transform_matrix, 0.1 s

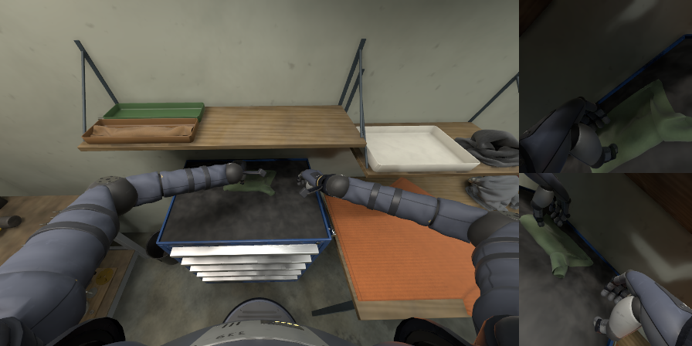R 570 -187 1048, 15 5 -99, 94 29 16, 38, tips 15 21 124, 21 73 126, 4 73 125, -12 73 121, -27 75 109. L 642 78 1031, 15 0 -99, -99 -1 -15, 38, tips 15 -21 124, 21 -73 125, 4 -73 125, -12 -73 122, -28 -75 109. Base. Head 0 49. Camera 128 0 1645, 66 0 -75, 0 -100 0
right matrix: -0.294 0.943 0.154 0.570 0.956 0.289 0.052 -0.187 0.004 0.162 -0.987 1.048; gripper: 0.038; thumb: 0.015 0.021 0.124; index: 0.021 0.073 0.126; middle: 0.004 0.073 0.125; ring: -0.012 0.073 0.121; little: -0.027 0.075 0.109
left matrix: 0.008 -0.989 0.148 0.642 -1.000 -0.008 -0.002 0.078 0.003 -0.148 -0.989 1.031; gripper: 0.038; thumb: 0.015 -0.021 0.124; index: 0.021 -0.073 0.125; middle: 0.004 -0.073 0.125; ring: -0.012 -0.073 0.122; little: -0.028 -0.075 0.109
base: 0.000 0.000 0.000
head: 0.001 0.849

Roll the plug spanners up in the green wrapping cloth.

right matrix: -0.305 0.942 0.143 0.567 0.952 0.302 0.044 -0.189 -0.002 0.150 -0.989 1.047; little: -0.027 0.076 0.109
left matrix: 0.008 -0.994 0.105 0.633 -1.000 -0.008 -0.002 0.064 0.003 -0.105 -0.995 1.032; index: 0.021 -0.074 0.125
head: 0.001 0.848
